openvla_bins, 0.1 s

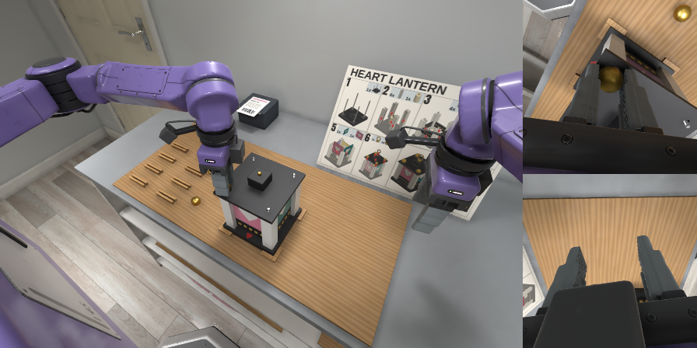R 291 66 454, 5 69 72, -39 68 -62, 56. L -79 23 541, 0 72 69, 18 -68 71, 24. Base. Camera 580, -5 -69 -73

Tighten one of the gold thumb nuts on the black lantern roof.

128 128 128 128 128 128 153 128 128 128 128 128 128 0 128 128 128
